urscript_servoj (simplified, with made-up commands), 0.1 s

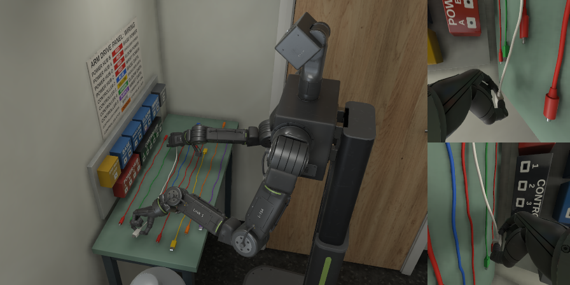R joints 18 14 -21 82 -22 -50 -10, 609 -257 897, 32 -65 -69, 90 43 0, 6, tips 13 25 91, 16 50 91, 5 36 55, -8 34 50, -18 33 45. L joints 9 12 -19 92 -32 -61 -2, 550 262 897, 19 71 -68, -97 26 0, 6, tips 14 -25 91, 15 -51 91, 5 -36 54, -8 -33 50, -18 -33 44. Torso joints 855. Base. Camera 19 1047 1975, 24 -76 -60, -95 -30 0
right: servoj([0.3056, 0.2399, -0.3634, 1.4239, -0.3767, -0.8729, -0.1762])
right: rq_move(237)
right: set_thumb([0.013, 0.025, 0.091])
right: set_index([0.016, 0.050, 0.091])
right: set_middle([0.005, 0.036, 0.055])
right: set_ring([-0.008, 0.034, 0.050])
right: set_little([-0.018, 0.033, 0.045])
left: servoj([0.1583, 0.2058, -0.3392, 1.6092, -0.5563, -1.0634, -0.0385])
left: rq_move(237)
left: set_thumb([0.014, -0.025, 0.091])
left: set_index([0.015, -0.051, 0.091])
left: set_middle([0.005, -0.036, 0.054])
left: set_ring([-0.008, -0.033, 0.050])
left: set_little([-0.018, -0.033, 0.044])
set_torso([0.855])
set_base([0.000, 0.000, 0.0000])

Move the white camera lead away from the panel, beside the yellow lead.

right: servoj([0.3053, 0.2406, -0.3631, 1.4290, -0.3753, -0.8776, -0.1782])
right: rq_move(255)
right: set_thumb([0.016, 0.042, 0.082])
right: set_index([0.018, 0.034, 0.081])
right: set_middle([0.005, 0.037, 0.054])
right: set_ring([-0.008, 0.034, 0.048])
right: set_little([-0.017, 0.033, 0.044])
left: servoj([0.1573, 0.2055, -0.3392, 1.6148, -0.5563, -1.0678, -0.0405])
left: rq_move(255)
left: set_thumb([0.015, -0.033, 0.087])
left: set_index([0.016, -0.044, 0.088])
left: set_middle([0.005, -0.037, 0.053])
left: set_ring([-0.008, -0.033, 0.049])
left: set_little([-0.018, -0.034, 0.044])
set_base([0.000, 0.000, -0.0005])
